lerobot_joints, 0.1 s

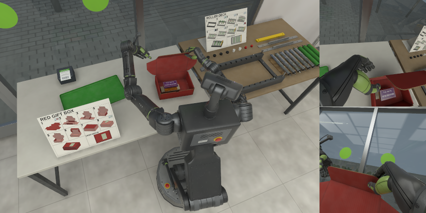R joints 40 27 -32 103 31 -22 36, 612 -49 295, 60 68 -41, 55 2 83, 0, tips 16 39 124, 21 52 126, 5 50 124, -12 47 122, -28 49 109. L joints 75 28 -26 56 69 -93 44, 638 218 285, -19 -74 -65, -91 -11 39, 51, tips 15 -14 124, 21 -79 125, 4 -80 125, -12 -80 122, -28 -82 109. Torso joints 376. Base. Camera -475 363 1319, 54 -12 -83, -18 -98 2
{"right_j1.pos": 40.2, "right_j2.pos": 26.8, "right_j3.pos": -31.6, "right_j4.pos": 103.2, "right_j5.pos": 30.9, "right_j6.pos": -21.9, "right_j7.pos": 36.1, "right_grip.pos": 0, "right_thumb_x.pos": 16.3, "right_thumb_y.pos": 39.1, "right_thumb_z.pos": 123.7, "right_index_x.pos": 20.8, "right_index_y.pos": 52.3, "right_index_z.pos": 126.1, "right_middle_x.pos": 5.3, "right_middle_y.pos": 49.6, "right_middle_z.pos": 123.5, "right_ring_x.pos": -12.2, "right_ring_y.pos": 47.4, "right_ring_z.pos": 121.9, "right_little_x.pos": -27.6, "right_little_y.pos": 49.2, "right_little_z.pos": 109.5, "left_j1.pos": 74.9, "left_j2.pos": 28.3, "left_j3.pos": -25.6, "left_j4.pos": 55.8, "left_j5.pos": 69.2, "left_j6.pos": -93.1, "left_j7.pos": 43.8, "left_grip.pos": 53, "left_thumb_x.pos": 14.9, "left_thumb_y.pos": -13.9, "left_thumb_z.pos": 124.4, "left_index_x.pos": 21.0, "left_index_y.pos": -79.3, "left_index_z.pos": 125.4, "left_middle_x.pos": 4.1, "left_middle_y.pos": -79.6, "left_middle_z.pos": 125.1, "left_ring_x.pos": -12.4, "left_ring_y.pos": -79.9, "left_ring_z.pos": 121.5, "left_little_x.pos": -27.6, "left_little_y.pos": -82.1, "left_little_z.pos": 109.3, "t1.pos": 375.7, "forward.pos": 0.0, "left.pos": 0.0, "turn_left.pos": 0.0}

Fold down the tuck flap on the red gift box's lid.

{"right_j1.pos": 34.8, "right_j2.pos": 26.5, "right_j3.pos": -32.8, "right_j4.pos": 100.0, "right_j5.pos": 26.1, "right_j6.pos": -3.1, "right_j7.pos": 30.5, "right_grip.pos": 0, "right_thumb_x.pos": 19.8, "right_thumb_y.pos": 74.6, "right_thumb_z.pos": 104.6, "right_index_x.pos": 18.5, "right_index_y.pos": 28.1, "right_index_z.pos": 114.4, "right_middle_x.pos": 5.2, "right_middle_y.pos": 42.3, "right_middle_z.pos": 119.9, "right_ring_x.pos": -12.2, "right_ring_y.pos": 47.8, "right_ring_z.pos": 121.7, "right_little_x.pos": -27.5, "right_little_y.pos": 49.7, "right_little_z.pos": 109.4, "left_j1.pos": 72.9, "left_j2.pos": 27.3, "left_j3.pos": -25.9, "left_j4.pos": 57.8, "left_j5.pos": 68.6, "left_j6.pos": -91.8, "left_j7.pos": 45.3, "left_grip.pos": 53, "left_thumb_x.pos": 14.8, "left_thumb_y.pos": -13.8, "left_thumb_z.pos": 124.2, "left_index_x.pos": 21.0, "left_index_y.pos": -79.5, "left_index_z.pos": 125.5, "left_middle_x.pos": 4.2, "left_middle_y.pos": -79.9, "left_middle_z.pos": 125.1, "left_ring_x.pos": -12.4, "left_ring_y.pos": -80.1, "left_ring_z.pos": 121.6, "left_little_x.pos": -27.7, "left_little_y.pos": -82.2, "left_little_z.pos": 109.3, "t1.pos": 375.5, "forward.pos": 0.0, "left.pos": 0.1, "turn_left.pos": 0.0}
